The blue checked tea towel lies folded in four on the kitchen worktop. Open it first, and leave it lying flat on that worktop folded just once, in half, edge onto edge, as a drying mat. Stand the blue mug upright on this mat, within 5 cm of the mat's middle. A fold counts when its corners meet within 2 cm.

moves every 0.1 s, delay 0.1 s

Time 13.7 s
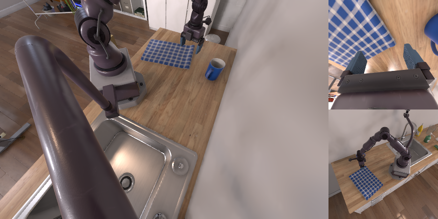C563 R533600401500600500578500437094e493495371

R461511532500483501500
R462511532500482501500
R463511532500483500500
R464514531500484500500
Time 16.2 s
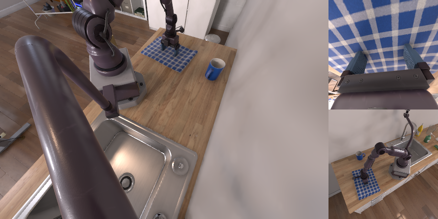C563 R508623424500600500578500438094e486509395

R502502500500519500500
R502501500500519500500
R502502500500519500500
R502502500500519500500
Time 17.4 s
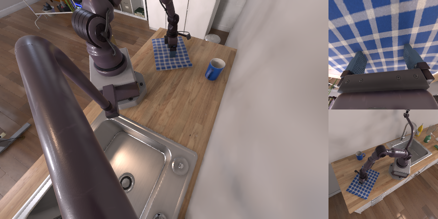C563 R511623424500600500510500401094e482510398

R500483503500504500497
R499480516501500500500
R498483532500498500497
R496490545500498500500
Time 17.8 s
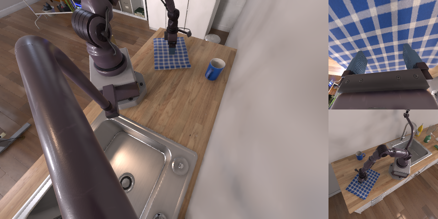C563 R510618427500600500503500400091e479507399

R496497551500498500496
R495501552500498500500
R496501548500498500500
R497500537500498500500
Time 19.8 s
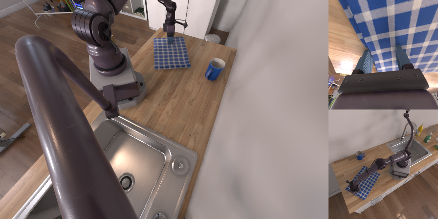C563 R509623457500600500507500400051e475527410

R500502496501500500493
R500502495
R500502495502500500493
R500502494502500501500
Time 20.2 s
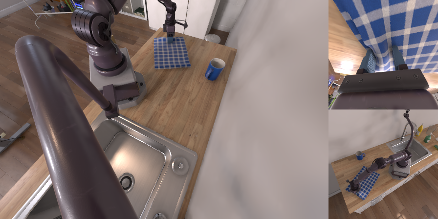C563 R509623456500600501507501400037e475526410

R500503495502500501500
hold
hold
hold
R500503497501500500497
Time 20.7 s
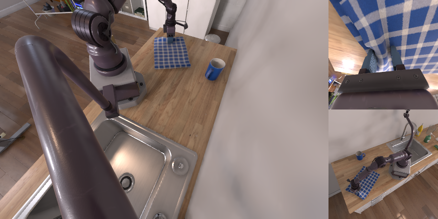C563 R509623455500600503507503400037e476524409

R500502496503500500500
hold
hold
hold
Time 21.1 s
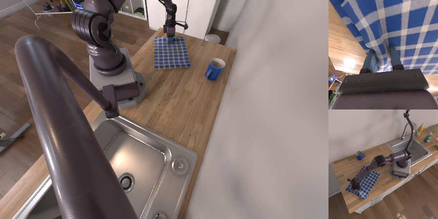C563 R509623454500600506507506400034e476522408

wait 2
R499503500499500500508
R499503502498500500516
R499503503497500500500
R499503504498500500508
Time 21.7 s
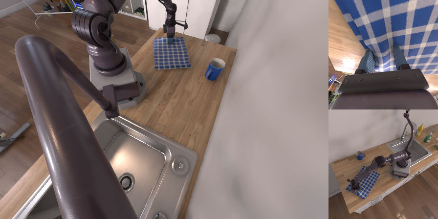C563 R509623455500600504507504400050e476523408

R499503505499500500500
R499503505499500500507
R499503504499500500500
R499503504499500500500
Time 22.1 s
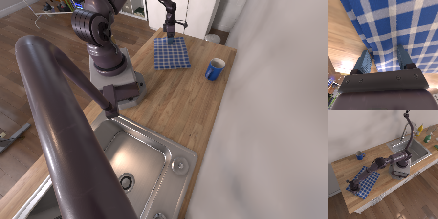C563 R509623457501600501507501400065e475526410

hold
hold
hold
R502496502500500501506
R505489503500500501515
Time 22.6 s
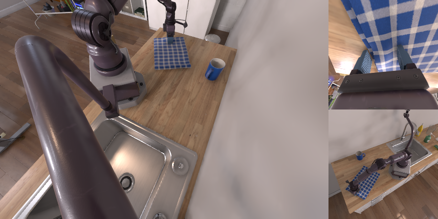C563 R509623458501600500507500400065e474527410

R510489504
R513493504
R511497503
hold
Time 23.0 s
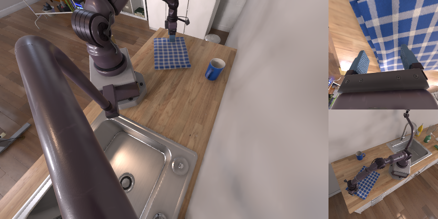C563 R512619459500600500507500400080e476528410

hold
hold
R501502497500500499491
R501504494500500500484
R501505493501500500500
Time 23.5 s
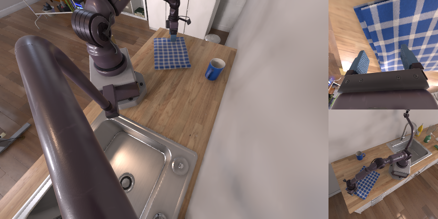C563 R514620459500600500507500400074e477528409

R501506494
R500507496
R500508498
R500506499
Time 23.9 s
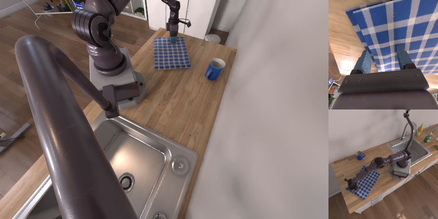C563 R514622457500600501507501400064e478528409

R500503500500500500494
R500503498
R500503497500500500492
R500503496
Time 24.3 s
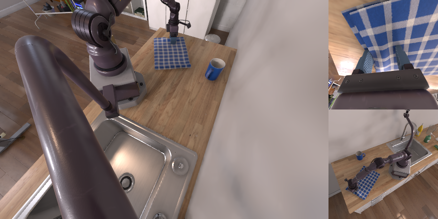C563 R514623456500600500507500400058e478528409

R500503496501500500495
R500502495
R499502496502500501500
hold
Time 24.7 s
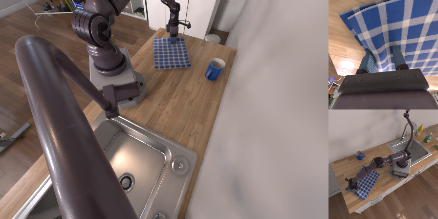C563 R514623455501600501507501400045e478527409

R499503498
R500503499500500500500
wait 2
R499502499501500500500
R499502498502500500495
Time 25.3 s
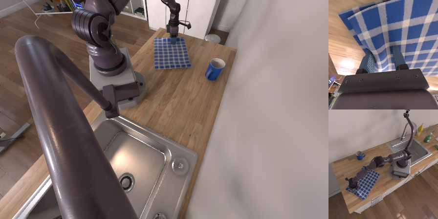C563 R514623455500600502507502400045e478526408

R500502498503500500500
R500502497503500501500
hold
hold
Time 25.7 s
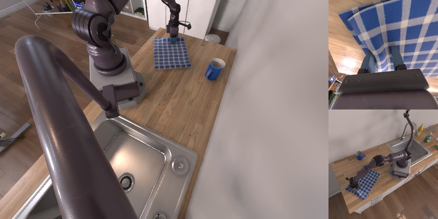C563 R514623454500600506507506400040e479525407

hold
R499502499502500500500
R499502499504500500500
R499501499505500501500
R499501499505500501500
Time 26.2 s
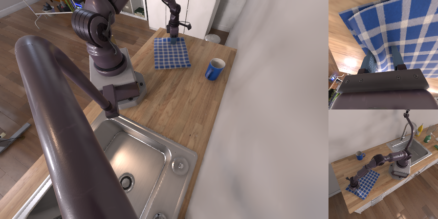C563 R514623454500600509507509401040e480523406

hold
hold
hold
R499504499496500500500
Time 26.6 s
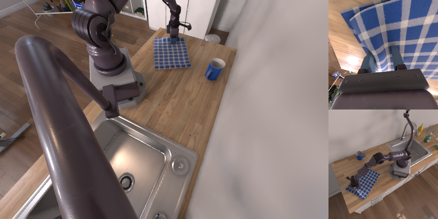C563 R514622454499599513507513401040e481522405

R500505499492500500500
R499505499490500499500
R499505499490500499507
R499504501
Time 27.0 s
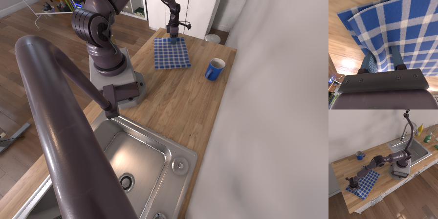C563 R514623454500600502507502400040e479525408

R499503502498500500512
R499503503
R499503503500500500508
R499503504
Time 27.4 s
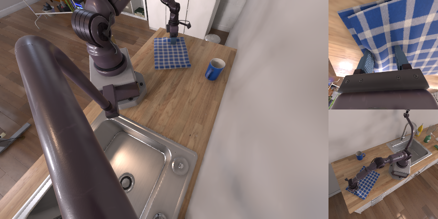C563 R514623455501600499507499400061e478528409

R499503503
R499503502
hold
hold
R499503502500500501505
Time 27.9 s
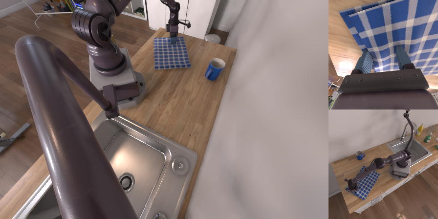C563 R514623456501600499507499400061e477529409

R499503503500500501510
R499503503
R499503502
R499502501501500500500
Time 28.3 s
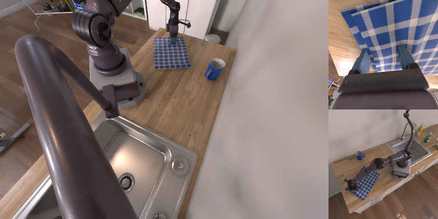C563 R514623457500600499507499400071e478530409

R499502500503500500500
hold
hold
hold
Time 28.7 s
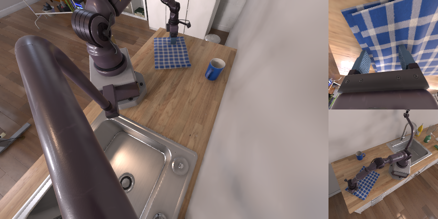C563 R514623457500600501507501400071e478529409

R499503499500500500494
R500503497500500500488
R500502496
R500502496501500501493
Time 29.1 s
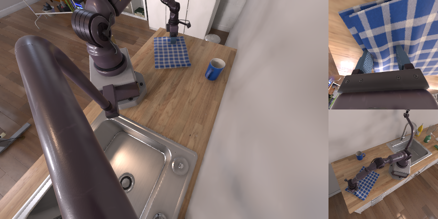C563 R514623457500600501507501400059e478529409

R500502496
R499503496501500500494e498498500
R499503495e497497501
R499502496501500500500
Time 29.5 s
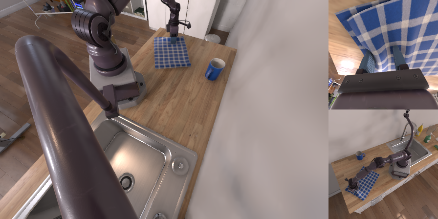C563 R514623455500600502507502400046e478527409

R500503497
R500503498
hold
hold
R500503499498501500500
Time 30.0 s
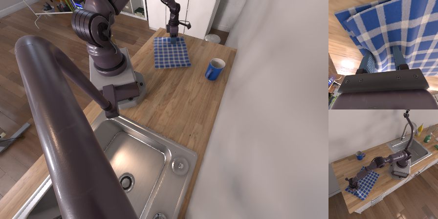C563 R514623455500600503507503400046e477526409

R500503499496501500509
R500503501497500500500
R499503503499500500509
R499503504
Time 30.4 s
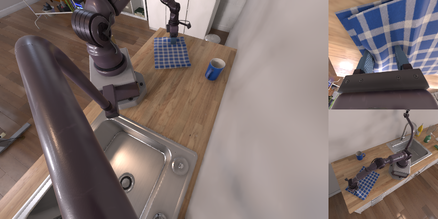C563 R514623455500600499507499400063e477528409

R499503504500500500508
R499503505
R499503504
R498502503502500501500
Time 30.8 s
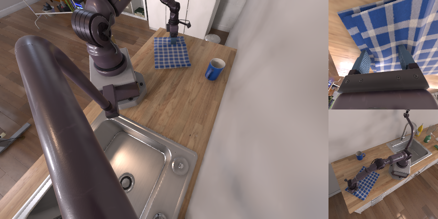C563 R514623457500600499506499400071e477530410

R498501501504500501500
R499501500503500500500
R499502500502500500494
R499502499
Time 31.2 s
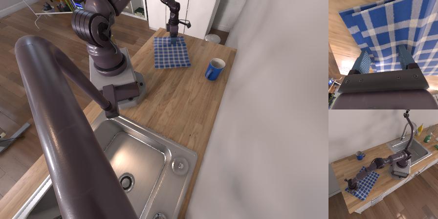C563 R514623457500600502507502400069e477528409

R499502498
hold
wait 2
R500503497500500500493
R500503496500500500490
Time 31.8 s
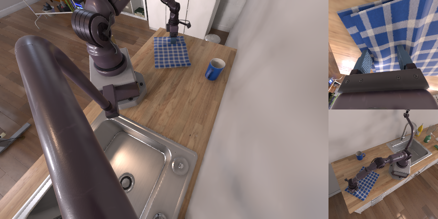C563 R514623457500600503507503400065e477528409

R500503495501500501490
R500503495
R500503495
R499503496501500500490
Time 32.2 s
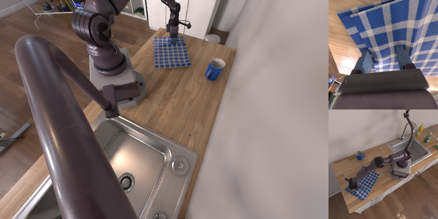C563 R514623455500600503507503400055e478527409

R500503496501500500490
R499503496502500500496
hold
hold
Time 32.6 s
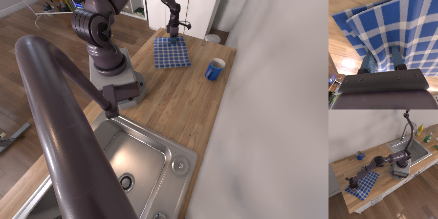C563 R514623454500600505507505400041e478525408

hold
R500502497501500501492
R500501495502500501490
R500501495502500500493
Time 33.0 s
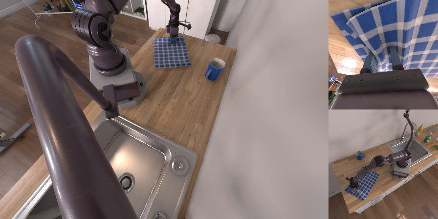C563 R514623453500600506507506400033e479524407

R500500496501500500490
R500500496
R500500495500500500490
R500500495500500500490
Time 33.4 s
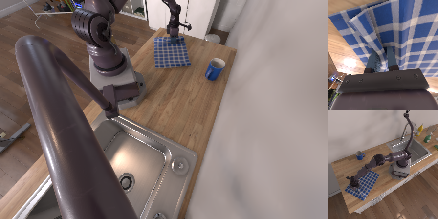C563 R514623452500600507507507401021e479523406

R500500496500500500497
R500500497
R500501496
hold
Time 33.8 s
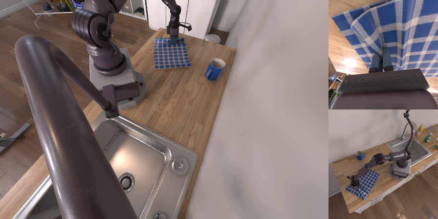C563 R514622450500600508507508401006e480521406

hold
hold
R500499500
R500492500499500500500
R500484499497500500500
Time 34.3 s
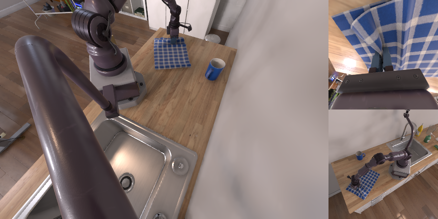C563 R514622449500600507507507401006e480521405

R500476499496500500500
R500471498495500500500
R500468496496500500500
R501467494
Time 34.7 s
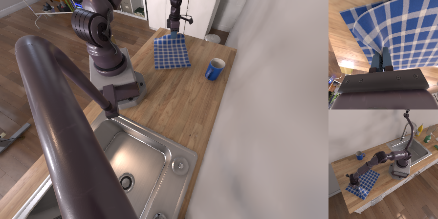C563 R514611449500600501507501400006e477516405

R501472494499500500500
R500480495
R500490497
hold
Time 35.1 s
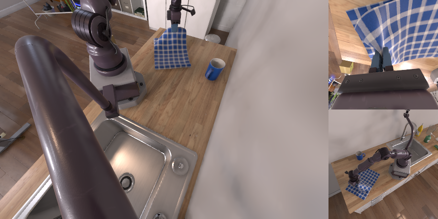C563 R515601446500600500507500400006e475508401

hold
R500500500
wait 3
R500490496
R501479490
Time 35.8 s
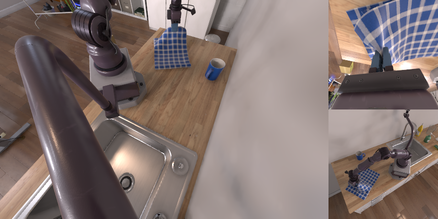C563 R515600446500600500507500400006e474507401

R502466484
R502457478
R502454471
R502456465
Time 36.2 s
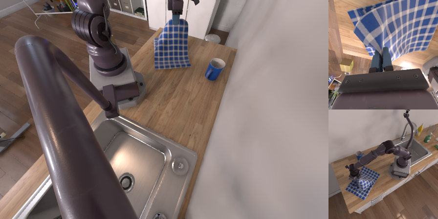C563 R515585438500600500507500400006e472497394

R503460460
R503463456
R503468453
R504472450
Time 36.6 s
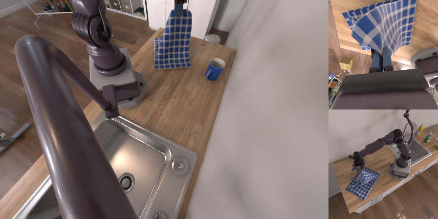C563 R516568421500600501507501400006e467484380

R504477447
R504482445499500500500
R504488444
R504493443
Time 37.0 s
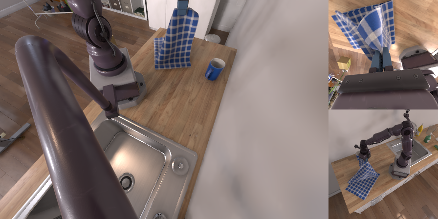C563 R518559398500600500507500400006e462475365

R504500443
R504505443
R504510443
R504514445
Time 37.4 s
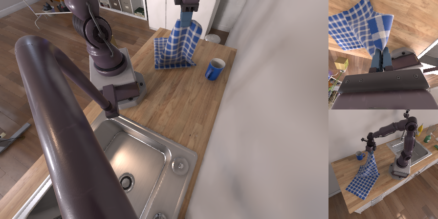C563 R519560374500600500507500400006e458472355

R504520447
R504526449
R503531452
R503535456e529509506
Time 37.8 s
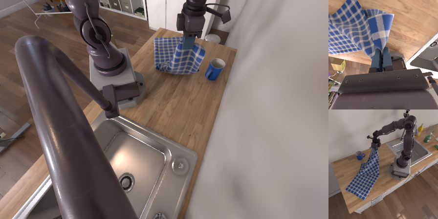C563 R521569352500600500507500400006e462473352

R503539459e536513505
R502542463
R502545468
R502546473
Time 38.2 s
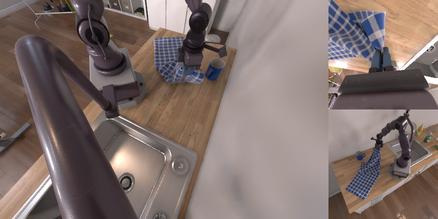C563 R522586335500600500507500400006e476478353

R502544479
R501541484
R501540487
R501539488
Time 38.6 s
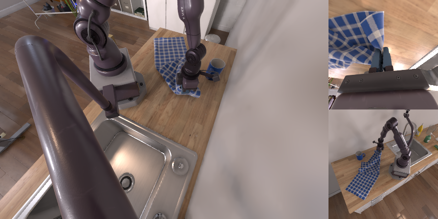C563 R523605326500600500507500400006e493488346

R501534491
R501528494
R500522497
R500517499
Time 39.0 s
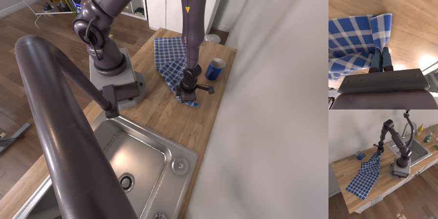C563 R523619323500600500507500400006e503499338

R500509500
R500503500
hold
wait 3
R500501498501500500511
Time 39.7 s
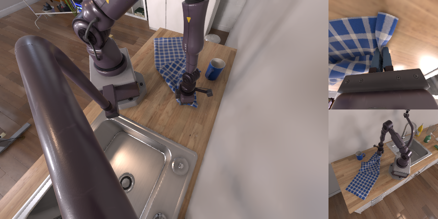C563 R523622323500600500507500400006e505502336

R500501495501500500520
R501500494500500500500
R501498495
R501492497
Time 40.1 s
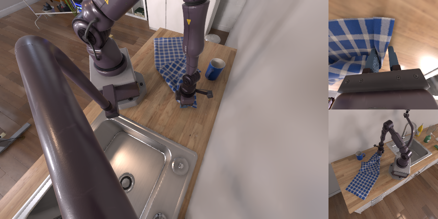C563 R523622321500600500507500400026e505502334

R500484498500500500504
R500478499
R500475500500500500503
R498472503
